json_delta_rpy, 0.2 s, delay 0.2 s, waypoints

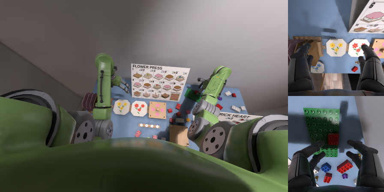R 532 -446 829, 0 0 -100, 92 -38 0, 58, tips 19 -38 146, 18 37 147, -18 37 147, -18 -39 146. L 401 224 981, 0 0 -100, 0 -100 0, 126, tips 18 74 147, 18 -74 147, -18 -74 147, -18 74 147. Base. Camera 93 5 1577, 41 4 -91, 11 -99 0

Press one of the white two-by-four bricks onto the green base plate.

{"right": {"position": {"x": 0.3, "y": 0.2, "z": 11.7}, "rotation": {"roll": 0.1, "pitch": 0.5, "yaw": 0.5}, "thumb": {"thumb_x": 0.0, "thumb_y": -0.4, "thumb_z": -0.1}, "index": {"index_x": 0.0, "index_y": -0.3, "index_z": 0.0}, "middle": {"middle_x": 0.0, "middle_y": -0.3, "middle_z": 0.3}, "ring": {"ring_x": 0.0, "ring_y": 1.2, "ring_z": -0.1}}, "left": {"position": {"x": -0.3, "y": 0.9, "z": -0.1}, "rotation": {"roll": -0.1, "pitch": -0.1, "yaw": 0.0}}, "base": {"forward": 0.1, "left": 0.6, "turn_left": 0.1}}
